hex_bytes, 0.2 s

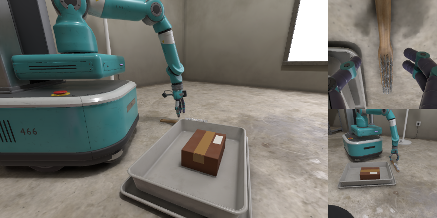R 82 267 783, 12 99 -5, 35 1 94, 55, tips 0 -35 122, 10 34 123, -10 34 123. Camera 333, -1 30 95, 100 2 0

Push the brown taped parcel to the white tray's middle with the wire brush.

7548088317E18607F07AF800800800800800800800800800
